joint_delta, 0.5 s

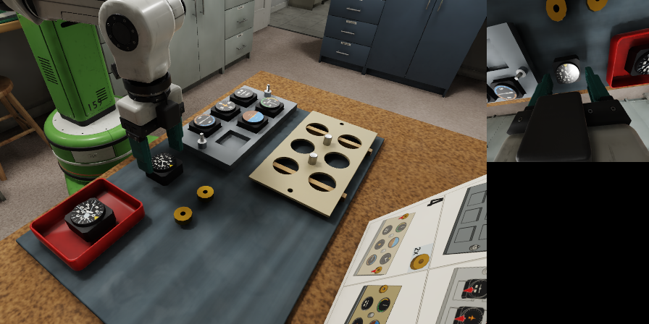R joints 91 66 -95 102 65 -90 16, 705 -367 60, 0 0 -100, -7 -100 0, 65. Torso joints 475. Camera 1037 -670 421, -35 66 -66, 87 50 4

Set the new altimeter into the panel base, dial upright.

R499493494490492508495500
